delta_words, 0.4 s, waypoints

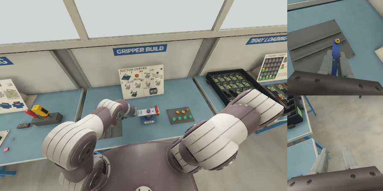R 491 693 166, 67 75 -5, -7 0 -100, 39. L -214 772 399, -60 74 30, 44 0 90, 19. Base. Camera 892, 0 80 60, 100 0 0

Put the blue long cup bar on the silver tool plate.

R down 1 L right 94 up 27 away 15 cw 29 close 19 B500500500
